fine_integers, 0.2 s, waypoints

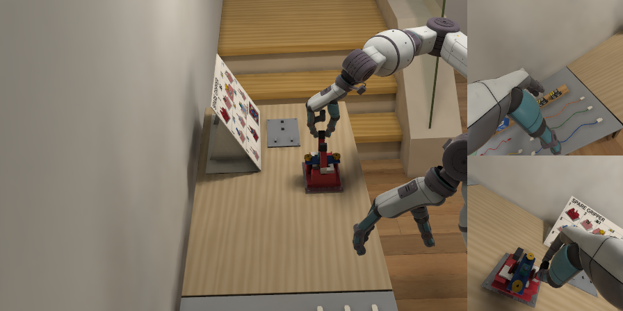R 692 -343 156, 1 5 -100, 100 -5 1, 7, tips 22 38 153, 24 75 155, 9 55 79. L 614 432 350, 0 0 -100, -100 0 0, 119, tips 21 14 152, 30 -130 154, 6 -130 154. Base. Camera 872 1468 1257, 5 -84 -54, -100 -2 -7
69194,-34280,15636,-22508,-21452,-722,668,2184,3832,15288,2368,7539,15482,907,5540,7876,61362,43208,34970,22217,-22211,2,11900,2137,1350,15194,2995,-12958,15361,581,-13010,15448,0,0,0

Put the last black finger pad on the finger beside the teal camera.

69192,-34279,15436,-22494,-21458,-716,0,2334,5417,14813,2648,5969,14925,907,5545,7871,61383,43202,34955,22217,-22211,0,11900,2136,1350,15194,2995,-12958,15361,581,-13009,15449,1,0,-2
